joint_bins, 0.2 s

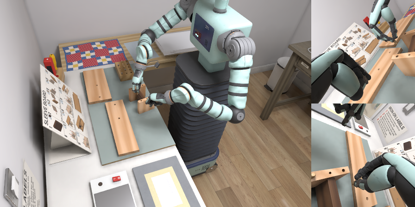R joints 51 17 -50 97 62 -89 52, 449 63 1007, -1 -1 -100, 72 69 -1, 0, tips 13 34 104, 20 45 105, 5 46 105. L joints 5 31 -4 124 67 -76 19, 428 204 1021, 24 -24 -94, -83 45 -32, 0, tips 17 -37 68, 15 -39 104, 5 -37 63. Torso joints 368. Base. Camera 746 980 1867, -29 -65 -70, -93 36 5

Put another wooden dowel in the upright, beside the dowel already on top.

133 114 123 110 119 135 127 0 128 128 128 128 128 128 128 128 128 128 128 128 128 128 128 128 0 128 128 128 128 128 128 128 128 128 128 128 128 128
